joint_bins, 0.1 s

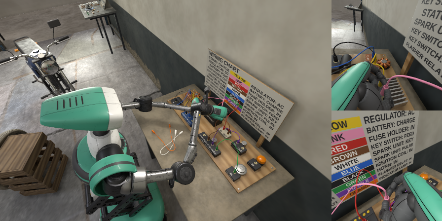R joints 79 16 -52 80 19 -81 106, 721 -40 217, 51 46 -73, 68 -74 1, 2, tips 19 34 107, 19 56 108, 7 45 62, -10 43 56, -22 42 51. L joints 78 12 -71 56 5 -90 150, 748 179 76, 74 7 -67, 5 -100 -5, 0, tips 18 -36 106, 19 -56 107, 6 -46 63, -10 -43 56, -22 -42 51. Torso joints 209. Base. Camera 187 -583 984, 22 66 -72, 91 -40 -8

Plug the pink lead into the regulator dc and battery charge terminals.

128 128 128 128 128 128 128 0 128 128 128 128 128 128 128 128 128 128 128 128 128 128 128 128 128 128 127 128 129 128 0 128 131 130 128 125 130 128 128 128 128 128 128 128 128 128 128 128 128 128
